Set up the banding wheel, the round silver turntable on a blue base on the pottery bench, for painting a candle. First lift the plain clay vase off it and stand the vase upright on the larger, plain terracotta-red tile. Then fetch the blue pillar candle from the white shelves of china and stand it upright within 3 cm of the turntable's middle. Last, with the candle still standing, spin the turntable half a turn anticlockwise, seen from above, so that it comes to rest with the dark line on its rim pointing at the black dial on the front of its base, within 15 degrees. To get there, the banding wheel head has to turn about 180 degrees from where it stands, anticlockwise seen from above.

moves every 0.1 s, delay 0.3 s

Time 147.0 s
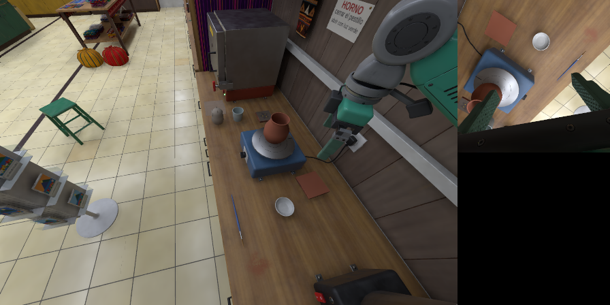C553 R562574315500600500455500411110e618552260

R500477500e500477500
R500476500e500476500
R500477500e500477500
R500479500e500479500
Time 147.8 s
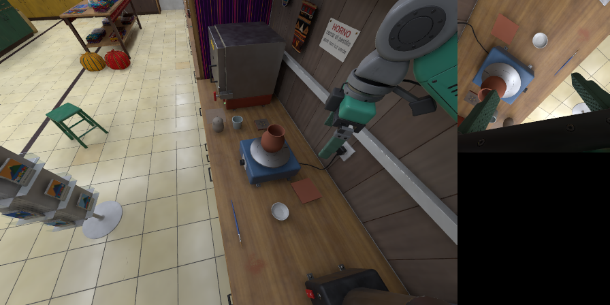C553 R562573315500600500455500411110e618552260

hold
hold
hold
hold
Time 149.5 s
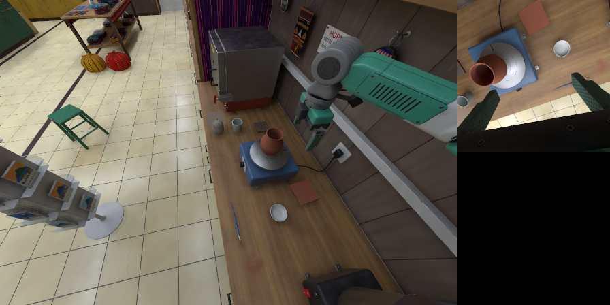C553 R562596340509600502511501401110e608547271

R499524529502481497500
R498524530502481497500
R498525530502481497500
R498524530502481497500
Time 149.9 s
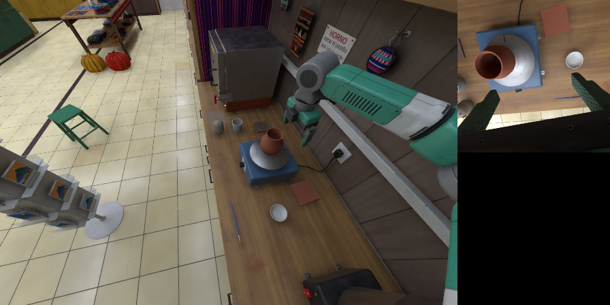C553 R561605350512599506534502406110e604551276

R498525529502481497500
R498524529502481498500
R498524529503481498500
R498524529503482497500
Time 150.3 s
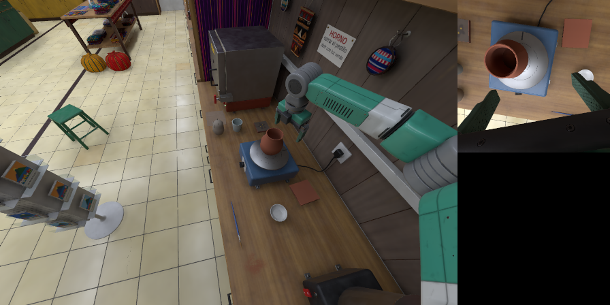C553 R561617364513598511560501420110e595557283

R497524529503482497500
R497520525502484498500
R499516519502487498500
R499510512
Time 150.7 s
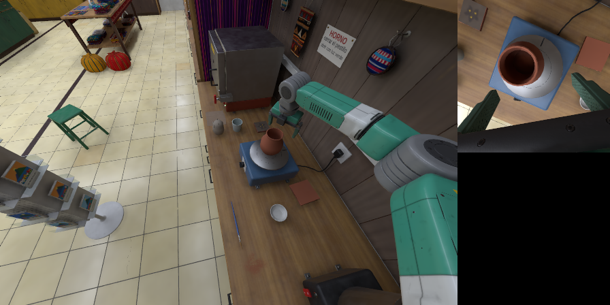C553 R560627376513598517579500439110e586563288

hold
hold
hold
R502505506
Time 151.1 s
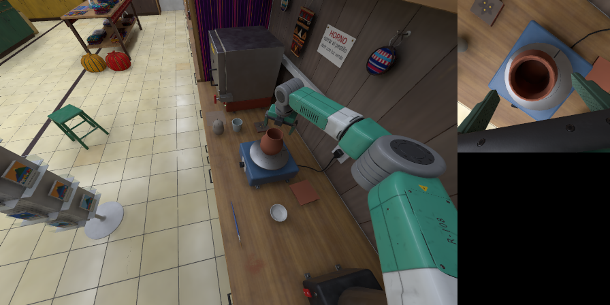C553 R560632383512597521587500452110e582566290

R503510511
R501517509500499500500
R500520503
R501523500
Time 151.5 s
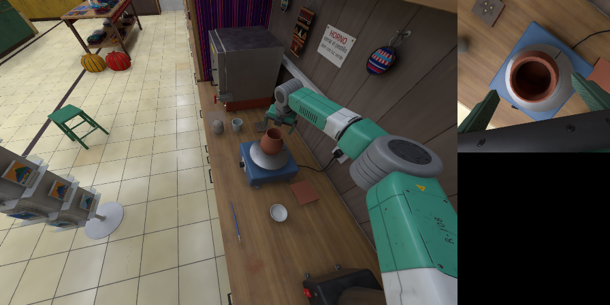C553 R560634384512597521587500451110e579567291

R501523500
R500521500
R499517500
R499510500
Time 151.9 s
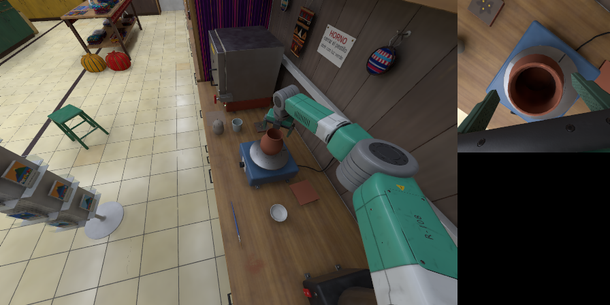C553 R560641386512597521588500452110e577571291

hold
R501500500
R501499501500500500460
R501500500500500500460
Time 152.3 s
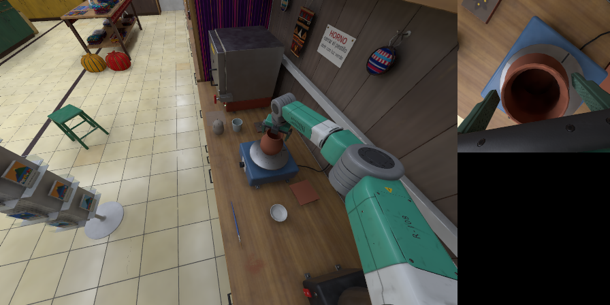C553 R560648386512597521588500452110e575575291

R500500500500500500463
hold
R500499500e501495500
R501492499
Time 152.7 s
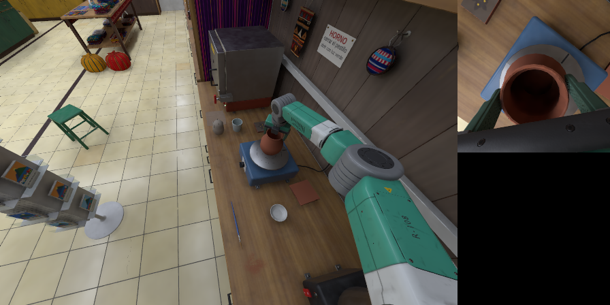C553 R560648386512597521588500452085e575575291

R502484497
R503480498
R502482499
R501488499
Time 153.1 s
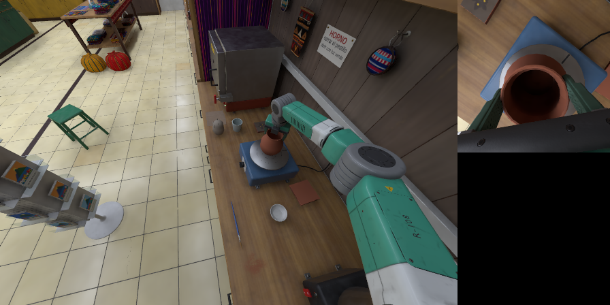C554 R560647386512597521588500452084e575573291

R500493500
hold
hold
R500498500
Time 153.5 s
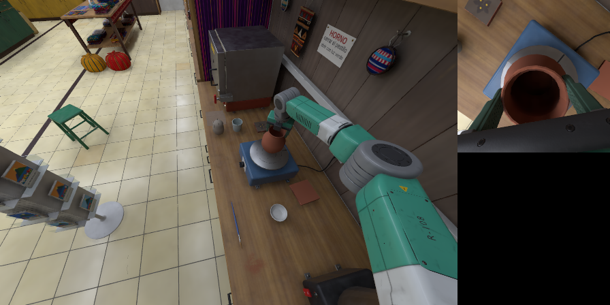C553 R562641385512597521588500452083e579570291

hold
hold
R509498491500503500500
R518498480500507500500
R530498469500510500500
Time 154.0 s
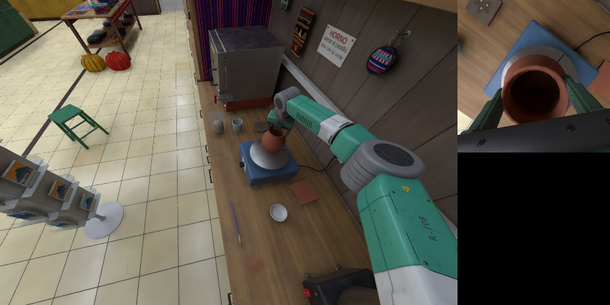C553 R561641385512597521588500452083e579570291

R533498464500511501500e546495473
R537499460500513500500
R537501459499513500500
R536505459499513500500
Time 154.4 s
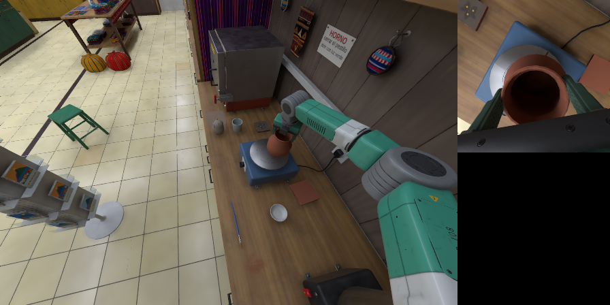C553 R569640376514597520582500443083e589570285

R536510459499513501500
R534517461499513501500e528506468
R533522463500513500500e524507469
R531526465500513500500e519511472
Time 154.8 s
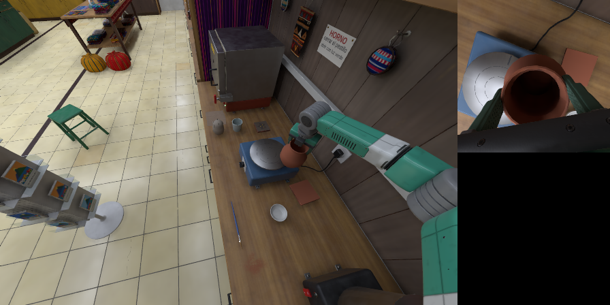C553 R586642357518597517569500428083e610570269

R529530467499513500500
R527532469499512500500
R524533472500510500500
R517533481500507500500
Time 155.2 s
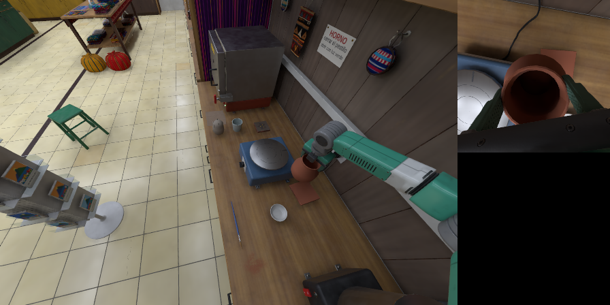C553 R598652344520597514556500417083e617573259

R509532490500504500500
R503528496
R501523498
R500517500
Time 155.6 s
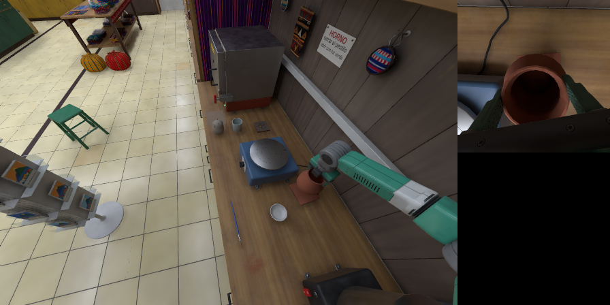C553 R607668334521597511545500411083e620583250

R500512501
R500505501
hold
hold
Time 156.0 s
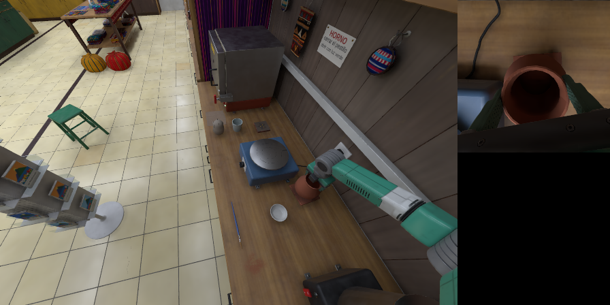C553 R607676333522597511544500410083e618587250

R498504499501500500526
hold
hold
hold
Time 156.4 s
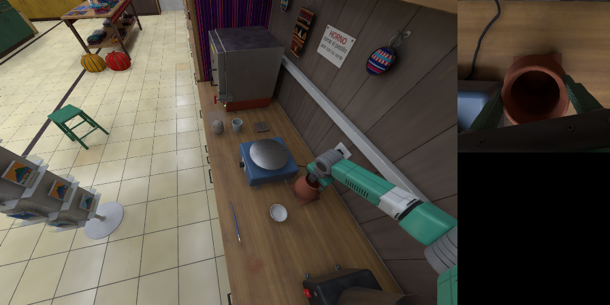C553 R607676333522597510545499410083e618587250

R500497500
R500485500e504490501
R499471500e508481499
R492462498501496499500
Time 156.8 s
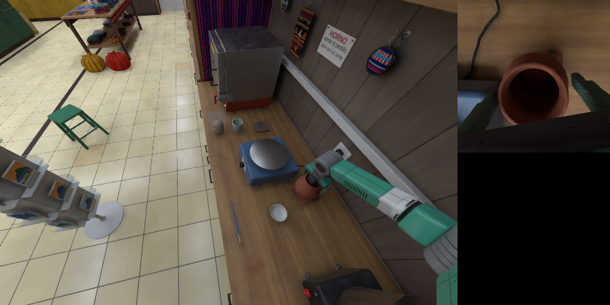C553 R607677333522597511545500411109e618588250

R483463494503491497500
R474472490505487495500
R468483488506485493500
R464488487506483493500
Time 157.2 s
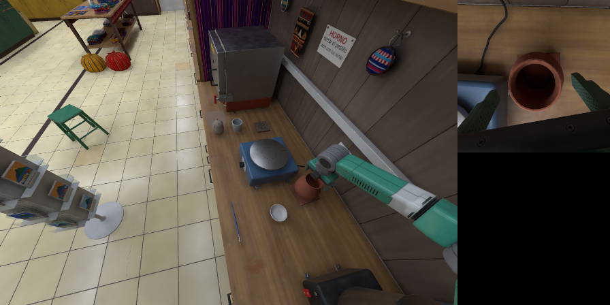C553 R605665333523596513548501412109e621582249

R464489488506483493500
R464489488506483493500
R464489488507483494500
R463489488508482495500
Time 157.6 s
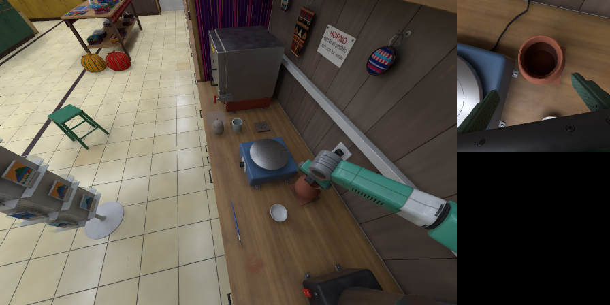C553 R589657327528592529569502427109e624576245

R463490487508483495500
R463490488508483495500
R462489489508483495500
R462489489508483496500
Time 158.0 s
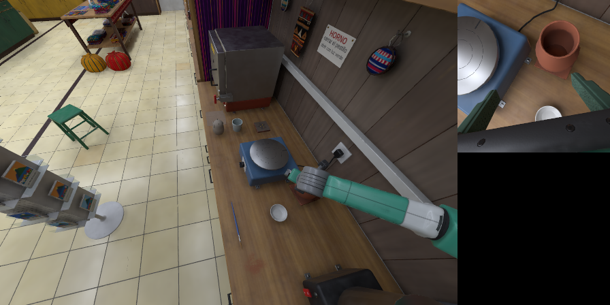C553 R576653323526586544583503444109e624574245

R461489489509483497500
R462490488509483498500
R461490488509482498500
R461490489510482498500e495507506
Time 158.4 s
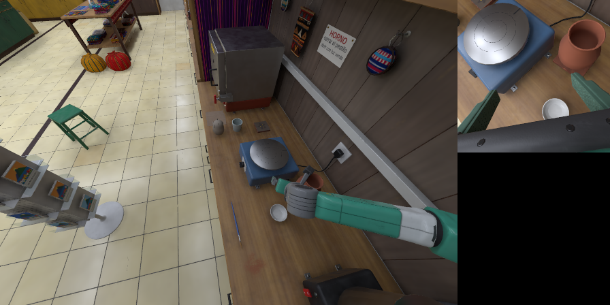C553 R558647317518577561595502470109e623574249

R460490489510483499500
R459491488510483500500
R459491489510483501500
R459491489509482501500
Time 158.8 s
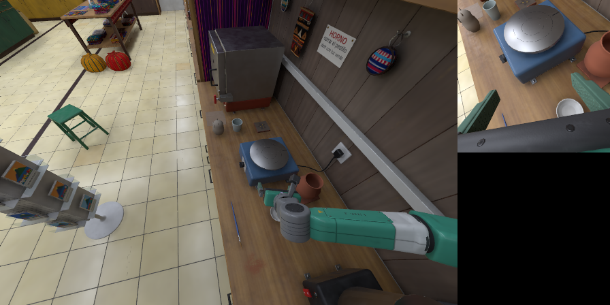C553 R544644313505569573600502492109e621575251

R459491489509482502477e492506509
R459491489509483503500e492509508
R458491488509483503500e491510509
R458491488509482503500
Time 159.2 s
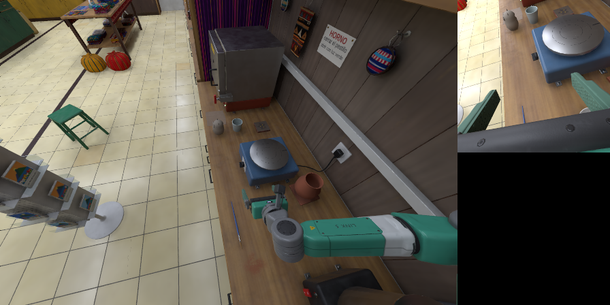C553 R527640308485558580599502517109e618578256

R459491487509483504500
R460491486509483505500
R459492485509482506500
R459492483508482506500
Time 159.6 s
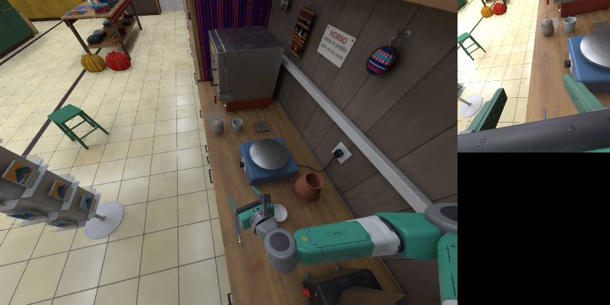C553 R509636303463547580591502541086e614581260

R460492482507483506500e491511506
R461492480507482506500
R462493479507482507500
R462493478507482508500
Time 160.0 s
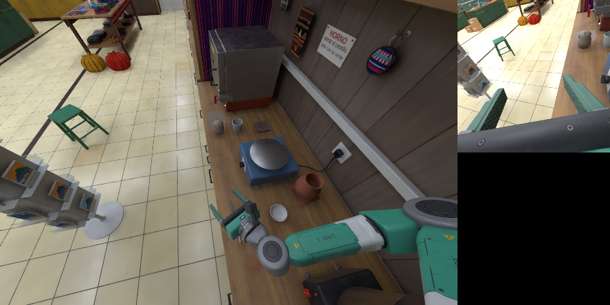C553 R490632296438532572576502565086e608586265

R463493477506483508500
R464493477505482508500
R465492477505483508500
R469494480505485507500
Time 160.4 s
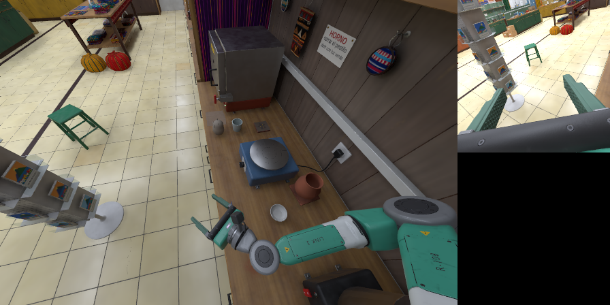C553 R474629287419518556558502582086e603591268

R475495483504488505500e489514500
R486497491503493503500e495509499
R496499497501497501500
hold
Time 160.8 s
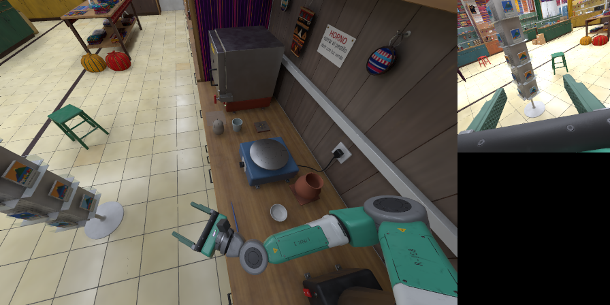C553 R461626278408507539539500592086e597597269

hold
hold
B501501501
B502502503
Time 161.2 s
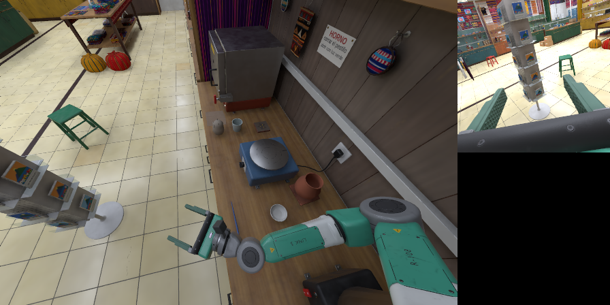C553 R460626277407505536536500593086e597597269

R499500500 B505504506
B507505509
B510508512
B512510515
B515511519
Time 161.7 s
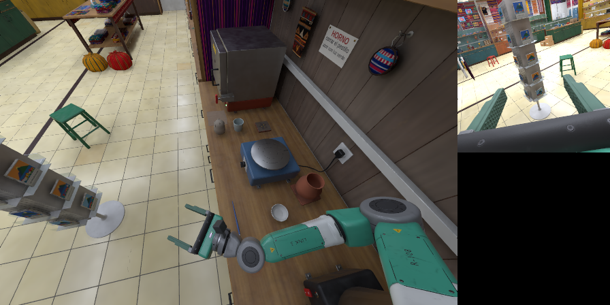C553 R460626277407506536536500593086e596597269

B518513522
B521515525
B524517527
B527518530
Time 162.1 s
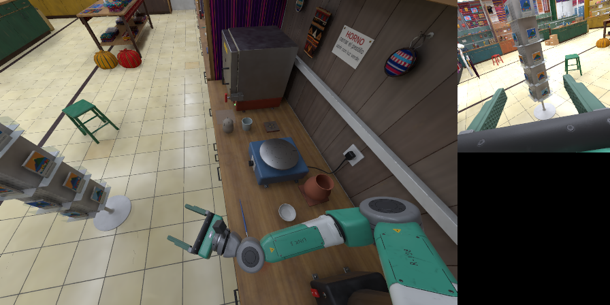C553 R460626277407506536536500593086e595597269

B531519533
B534520535
B537521537
B541522540
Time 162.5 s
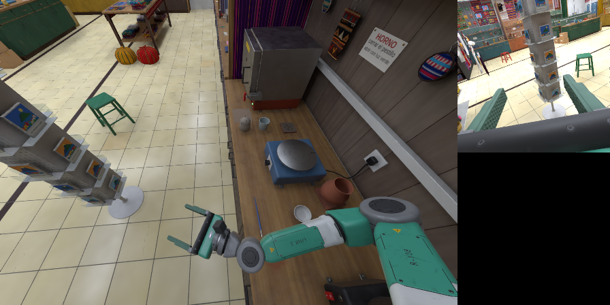C553 R460626277407505536536500593086e594597270

B545522543
B548521544
B552521546
B555521548
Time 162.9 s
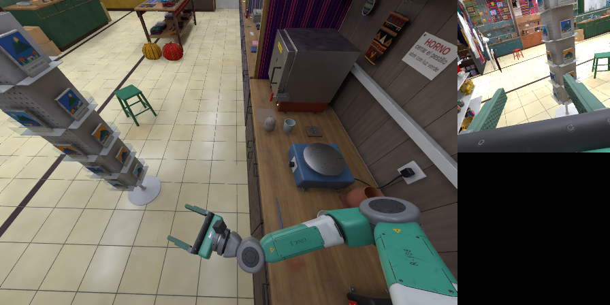C553 R460626277407505536536500593086e597597269

B559520550
B562518551
B566516552
B569514553
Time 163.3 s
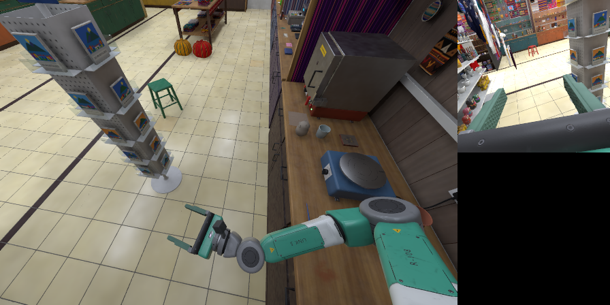C553 R460626277407505536537500593086e597597269

B571512555
B573509556
B574506556
B574503556
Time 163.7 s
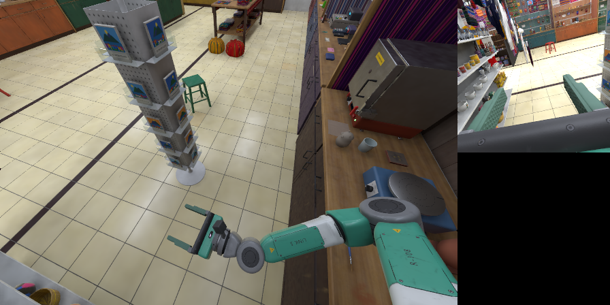C553 R460626277407505537537500593086e591597272

B575500556
B576497557
B574493556
B573490556
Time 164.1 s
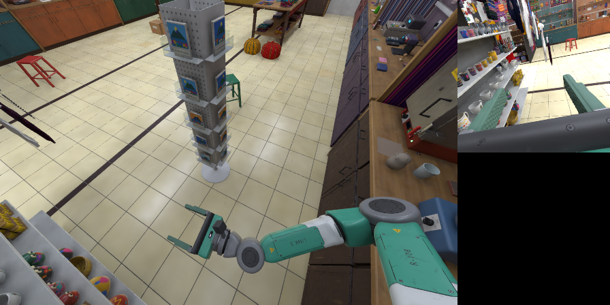C554 R460626277407506537537500593086e591597273

B571487555
B570484554
B568482554
B565480553
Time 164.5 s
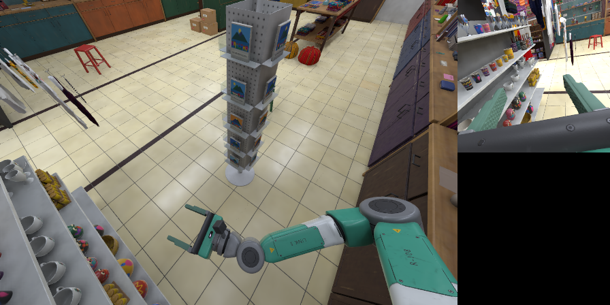C553 R460626277407505537537500593086e592597273

B561478551
B558476550
B554476548
B551475547
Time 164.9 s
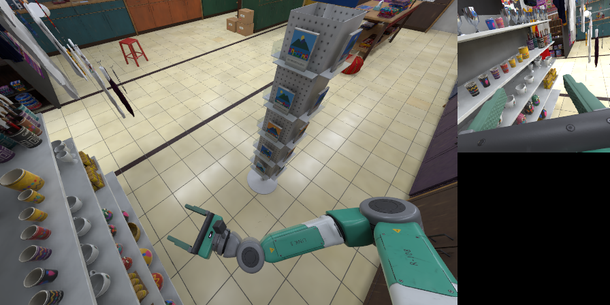C553 R460626277407505537537500593086e593597273

B547474545
B544474543
B540475541
B536475539
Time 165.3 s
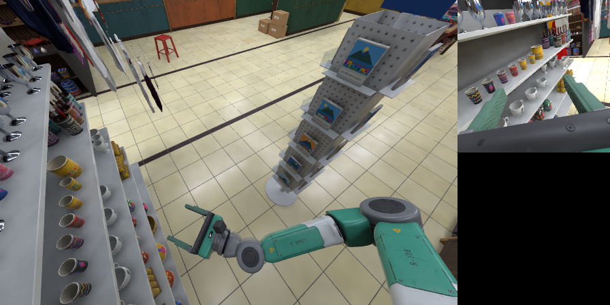C553 R460626277407505537537500593086e594597273

B532476536
B529478533
B526479531
B522481528
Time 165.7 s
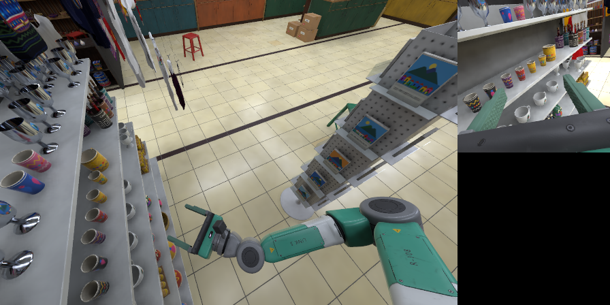C553 R460626277407505537537500593086e595597272

B519483525
B516484522
B514486520
B512489517
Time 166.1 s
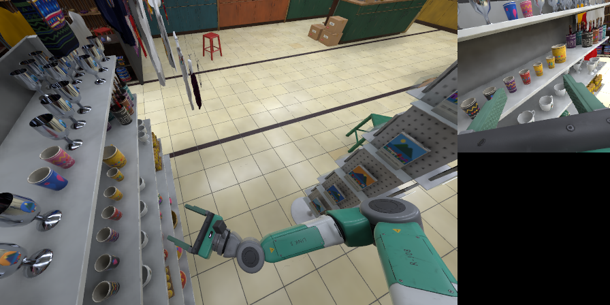C553 R460626277407505536537500593086e596597271

B509490514
B507492510
B505495507
hold
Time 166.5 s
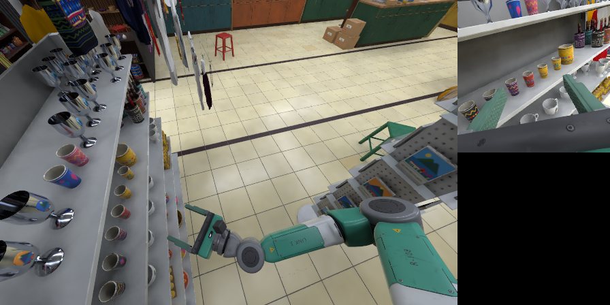C553 R460626277407505536536500593086e596597270

hold
hold
hold
hold
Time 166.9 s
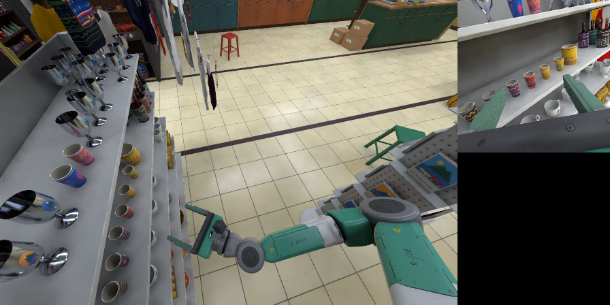C553 R460626277407505536536500593086e597597269

B502498501
B506493502
B511488503
B516483504
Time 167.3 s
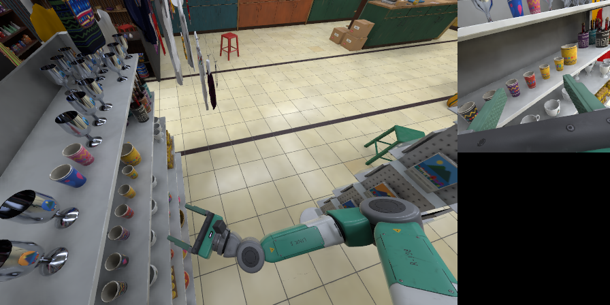C554 R460626277407506536536500593086e597597269

B520478505
B524473507
B528468508
B531464509
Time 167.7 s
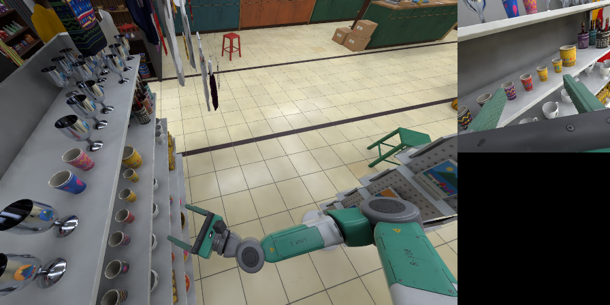C554 R460626277407505536537500593086e597597268

B534460510
B536456511
B539453511
B541450512
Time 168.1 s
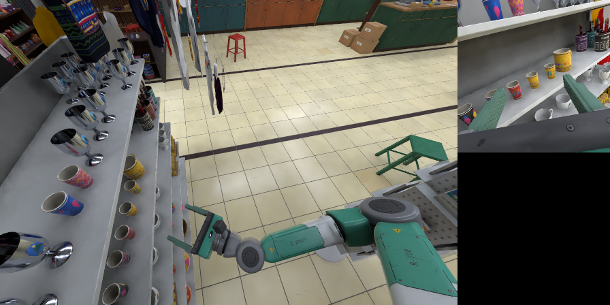C553 R460626277407505537537500593086e597597269

B542447512
B542446513
B543444513
B544442514
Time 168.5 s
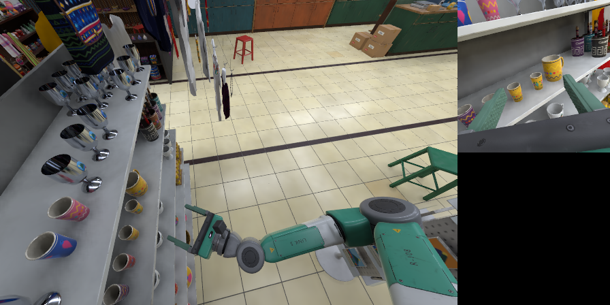C553 R460626277407505537537500593086e597597269

B543442513
B541442513
B541442513
B539444513
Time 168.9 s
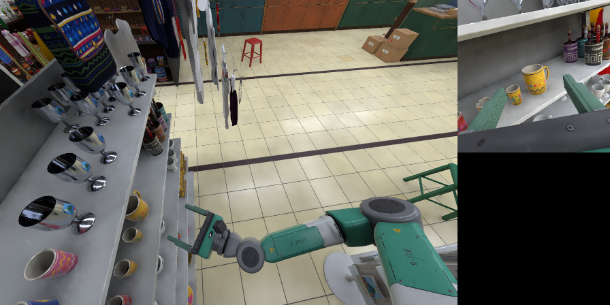C553 R460626277407505536537500593086e597597269

B537445512
B535448512
B532451511
B528455510
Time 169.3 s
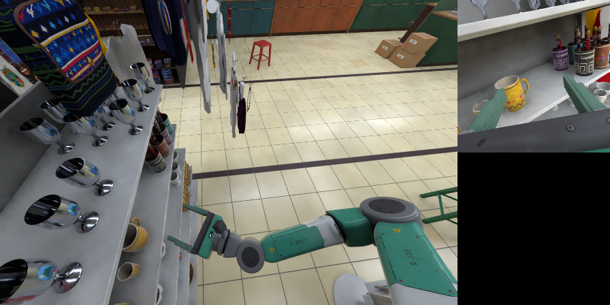C553 R460626277407505536537500593086e597597269

B526459509
B523463508
B519467507
B516473506
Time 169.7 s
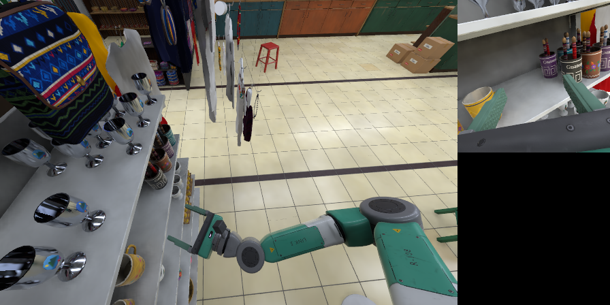C553 R460626277407505536536500593086e597597269

B513479505
B509485503
B505490502
hold
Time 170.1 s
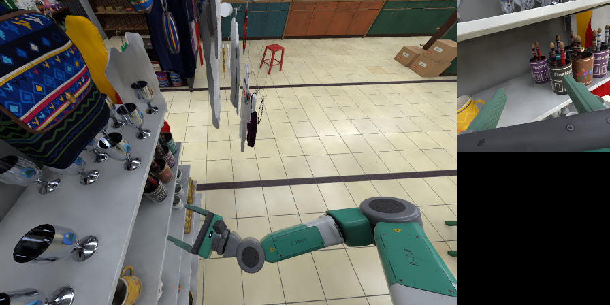C553 R460626277407505536536500593086e597597269

hold
hold
hold
hold
